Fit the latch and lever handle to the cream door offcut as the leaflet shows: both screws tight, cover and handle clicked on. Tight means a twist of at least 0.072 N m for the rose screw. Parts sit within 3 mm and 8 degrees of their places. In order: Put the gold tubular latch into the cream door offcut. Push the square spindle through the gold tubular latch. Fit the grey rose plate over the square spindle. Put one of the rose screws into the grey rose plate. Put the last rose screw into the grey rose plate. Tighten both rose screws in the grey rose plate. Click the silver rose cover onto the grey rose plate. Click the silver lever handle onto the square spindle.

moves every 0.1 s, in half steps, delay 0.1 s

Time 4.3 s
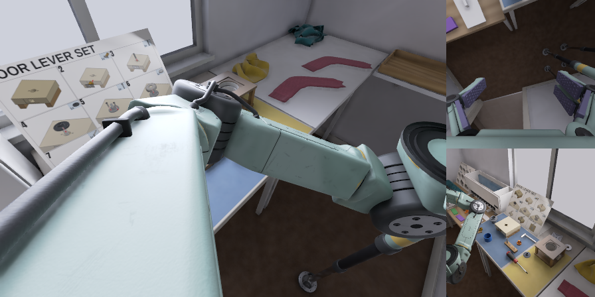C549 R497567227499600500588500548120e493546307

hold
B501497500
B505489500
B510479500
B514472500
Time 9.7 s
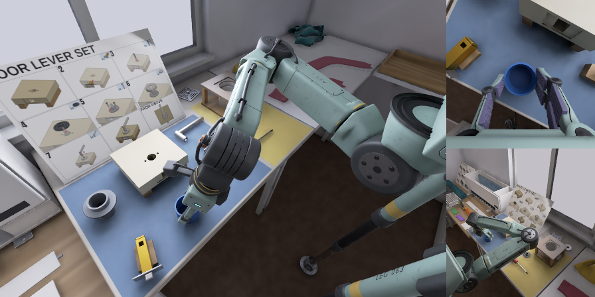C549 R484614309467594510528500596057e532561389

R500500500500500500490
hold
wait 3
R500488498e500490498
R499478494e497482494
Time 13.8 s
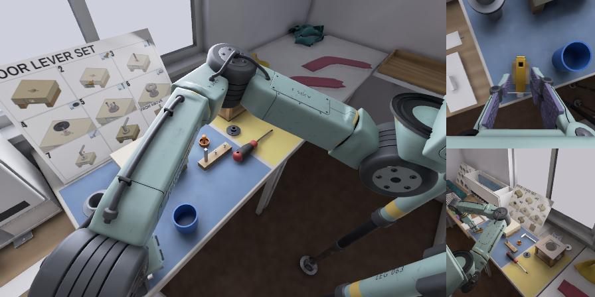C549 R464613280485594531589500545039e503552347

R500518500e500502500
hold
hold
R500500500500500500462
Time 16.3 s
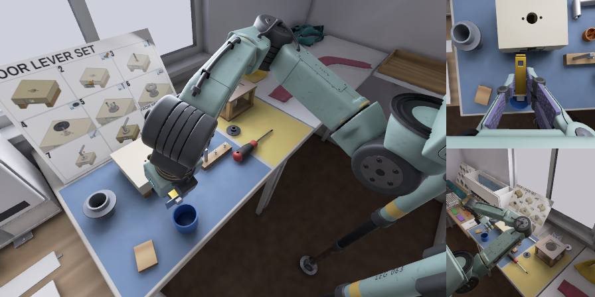C549 R475600317476594524571501571019e531549385

R506504521
R503502506
R500500500
hold
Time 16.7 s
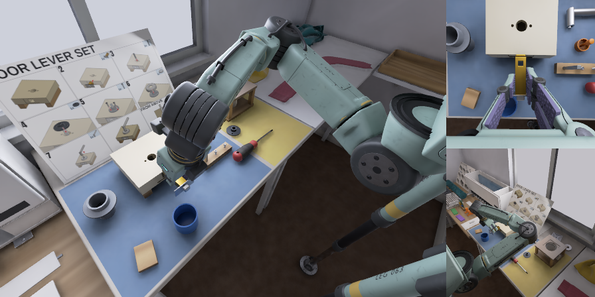C549 R476601321475594524568500573019e534550387

hold
hold
R500516500
R500532500
R498538502
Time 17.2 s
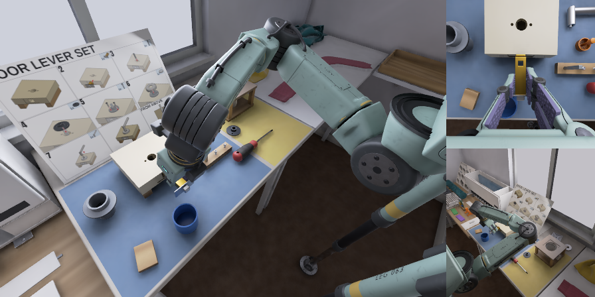C549 R476605321475594524568500573019e533551387

R498530502
R495518506
R491506509
R491500507
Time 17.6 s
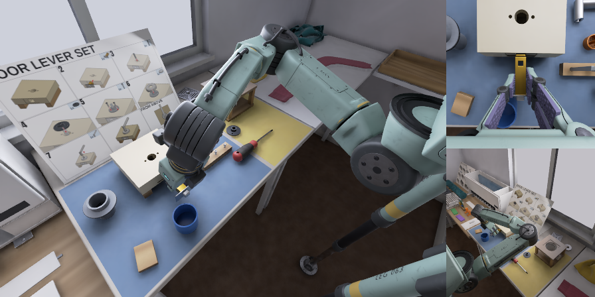C549 R475609322475594524568500573019e533554388

hold
hold
hold
R493500507
R487500513
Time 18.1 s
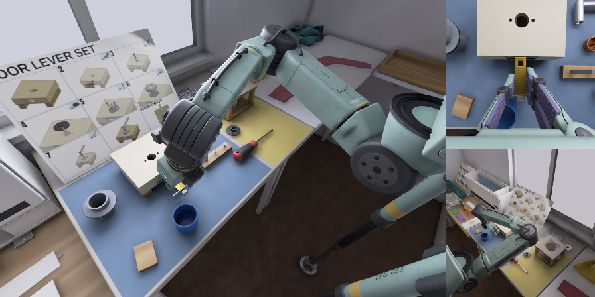C549 R474609323475594524568500573019e533554388

R485498515e506496503
R487500513500500500515e504494500
R493500507500500500500
hold
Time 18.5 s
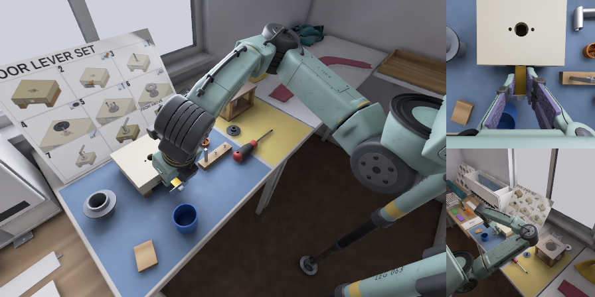C549 R471609326475594524568500573026e534554388

R500500500
hold
hold
R500496500
R500480500
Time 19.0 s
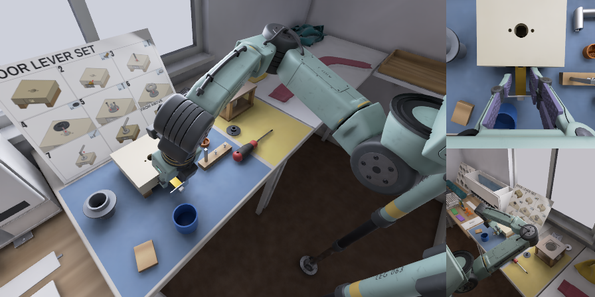C549 R471609326475594523568500573035e534554388

R500466500500502500500
R506464495500506500500
R513472485500510498500
R527484472500520498500
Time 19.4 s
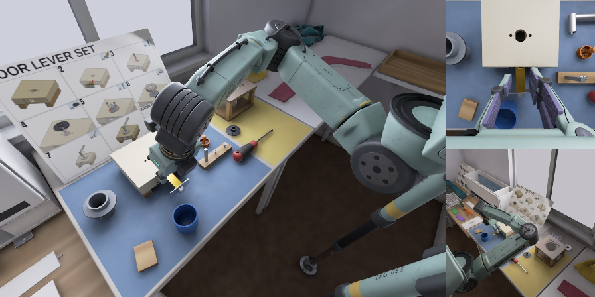C549 R472603325475594524569500572035e534551388

R538494461500530500500
R542502459500532500500e474480472
R535508465500528500500e478480474
R522520480500518500500e483498484
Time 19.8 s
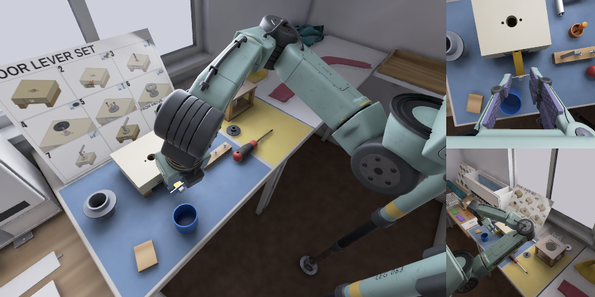C549 R479601317481594528583500556035e529546382

R509534493e490514497
R500540500
R498534502
R494520505
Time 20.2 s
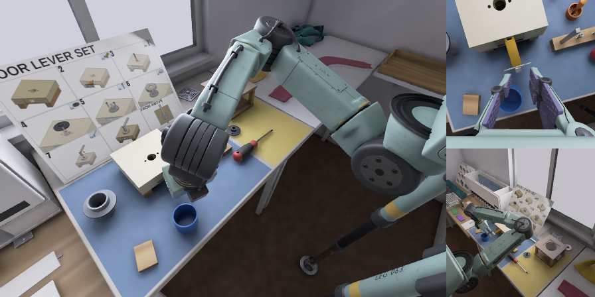C549 R481608316482594529586500551035e527550381

R487506511
R482500517
R480500520
R471502530500502500500
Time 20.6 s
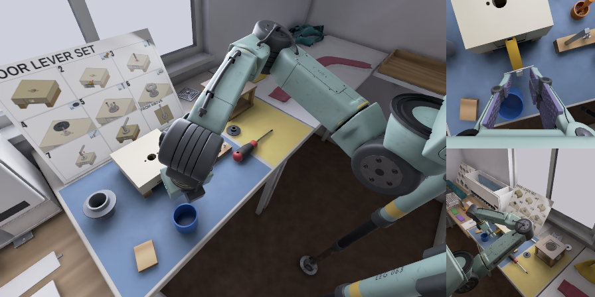C549 R479610318482594529586500551035e528551382

R465500533
R465500533e509498507
R471500528
R478498520
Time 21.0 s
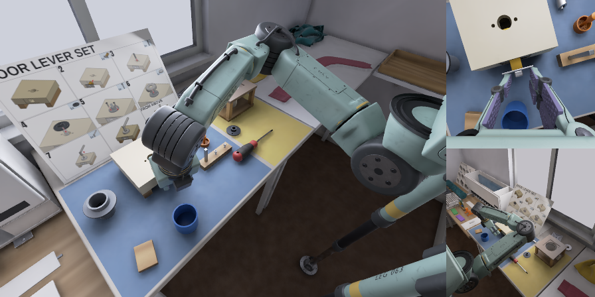C549 R472610325483594529586500551035e530551384

R485498513
R491498507
hold
hold
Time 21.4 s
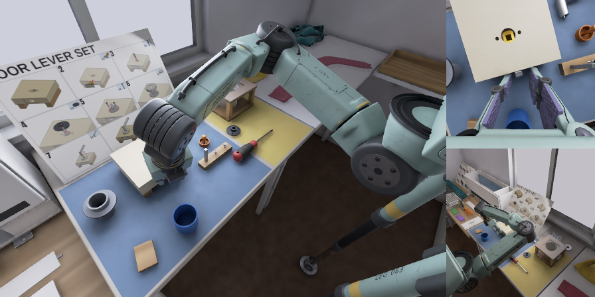C549 R469610327483594529586500551034e530552384

R504486496
R512474495
R524468506500494500500
R534470527500488500490
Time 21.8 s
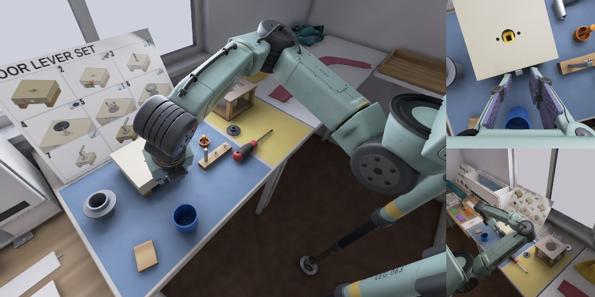C549 R470607326483594529586500551035e530550384

R550468551500482500500
R567464564500476500500e599496559
R570466568500474498500e610500556
R567470566500476498500e608506548
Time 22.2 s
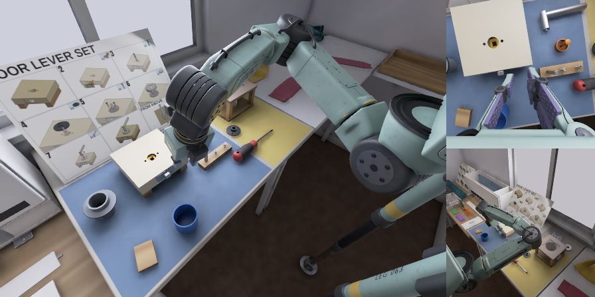C549 R483599337478594526577501563025e551549396

R552478551500482498500e592494530
R533486533500488500500e573476514
R517494518e542478504
R505498506
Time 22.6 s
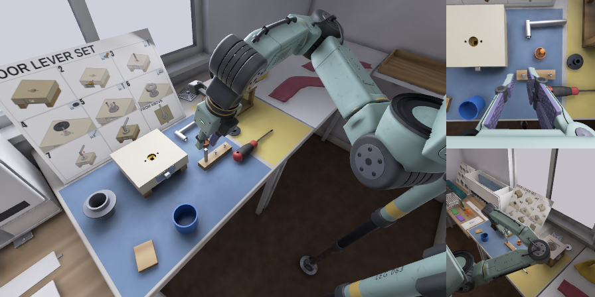C549 R492595347475594523569501572025e566547401

hold
hold
R500520498502498500500
R500540498
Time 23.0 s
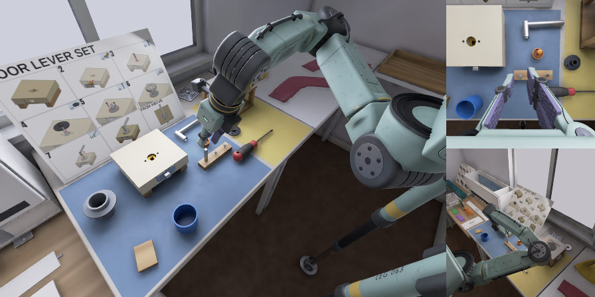C549 R492595347475594523569500572025e566547401

R500548498
R500548498
R500544498
R500536500
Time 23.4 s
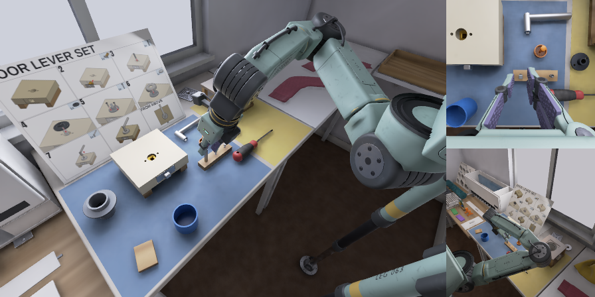C549 R493605347475594524568500573025e565552402

R500520500
hold
hold
R500500500500500500475
hold
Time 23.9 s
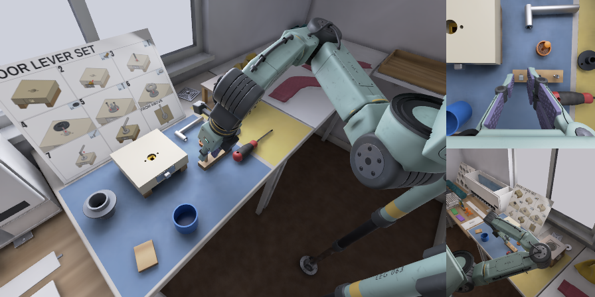C549 R492609347475594524568500573025e565553402

hold
hold
hold
hold
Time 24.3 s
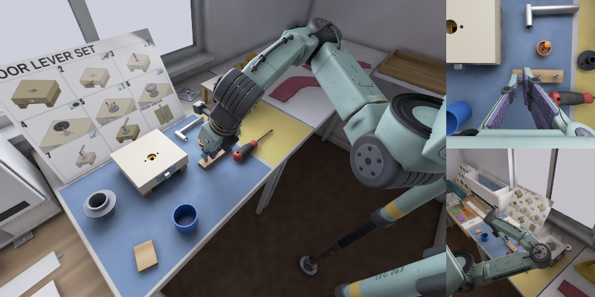C549 R492609347475594524568500573008e565553402

hold
hold
hold
hold
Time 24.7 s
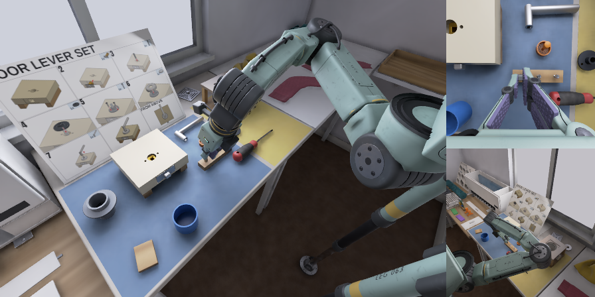C549 R492609347475594524568500573007e565553402

R500482500e504482496
R500460500
R494438499
R482428496
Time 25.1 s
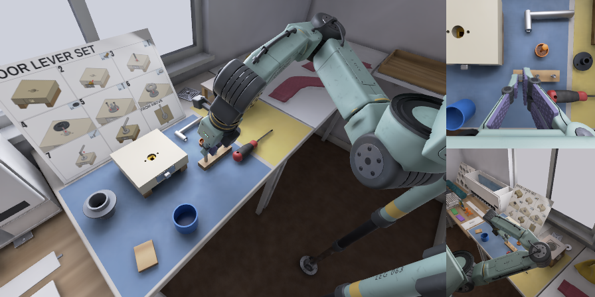C549 R492601347475594524568500573007e566549401

R457432488
R433442480500500498500
R412462474e423470463
R404484474e419480459
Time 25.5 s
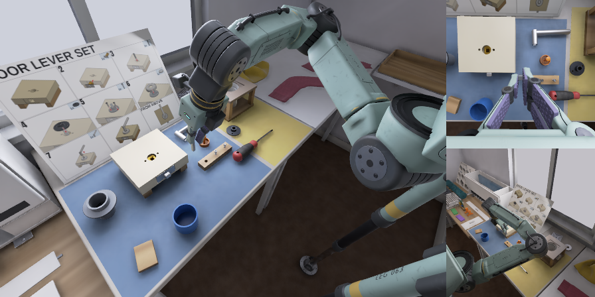C549 R479589343477594523568499573007e554543395

R404500474e423490459
R412506476
R431512482
R457516488
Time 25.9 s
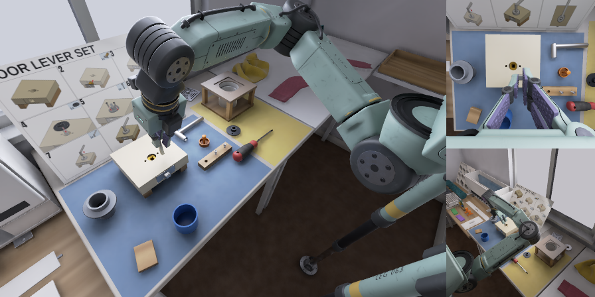C549 R461590338477594524569499573007e539542387

R480512494
hold
hold
hold
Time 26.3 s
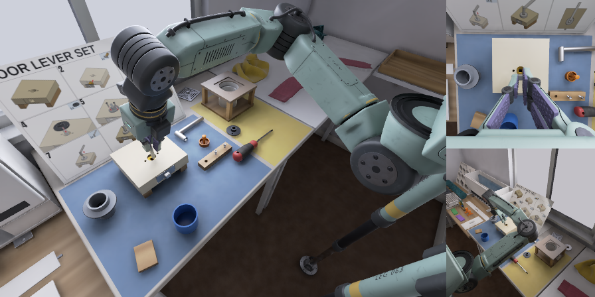C549 R459591337476594524568499573007e537543387

R491506507
R485512513502502500500
R487516511
R496518504
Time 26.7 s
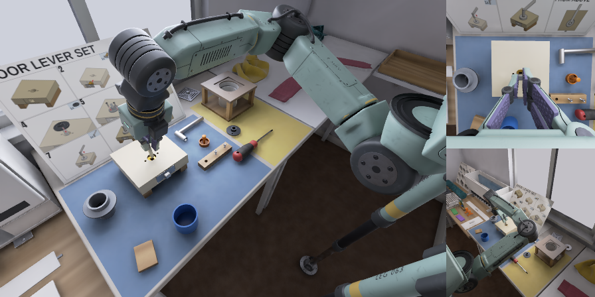C549 R457593339476594524569499572007e536544387

R500516502
R500514502
hold
hold
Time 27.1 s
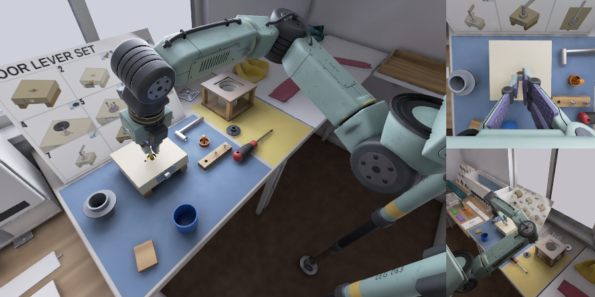C549 R456596339476594525569499572007e536546387

hold
R500512500
R500522500
R500526500e502506504
R500522500
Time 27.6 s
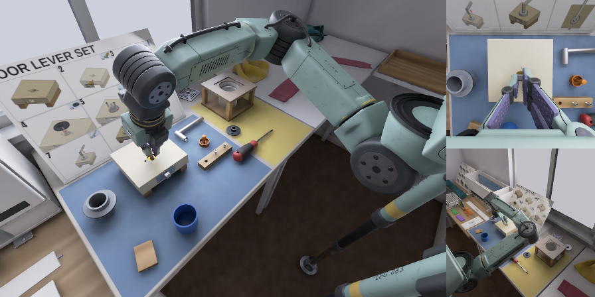C549 R456599339476594525569499572007e536547387

R500514500
hold
hold
R502500500500500500517
